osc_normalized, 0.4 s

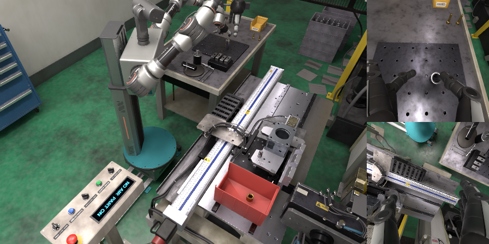R 544 70 466, 0 0 -100, 0 100 0, 126, tips 0 -75 145, 23 74 147, 0 74 147, -23 74 147. L 556 772 53, 34 55 -77, 85 -52 0, 49, tips 0 35 145, 23 -101 131, 0 -32 146, -23 -103 129. Base. Camera 391 -1294 1140, -6 68 -73, 100 9 0

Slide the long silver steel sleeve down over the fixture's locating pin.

[0.000, 0.000, 0.000, 0.000, 0.000, 0.000, -1.00, 0.000, 0.000, 0.000, 0.000, 0.000, 0.000, 0.000, 0.000, 0.000, 0.000, 0.000, 0.000, 0.081, -0.145, -0.185, 0.000, 0.000, 0.000, 0.21, 0.000, 0.000, 0.000, 0.000, 0.000, 0.000, 0.000, 0.000, 0.000, 0.000, 0.000, 0.000, 0.000, 0.000, 0.000]
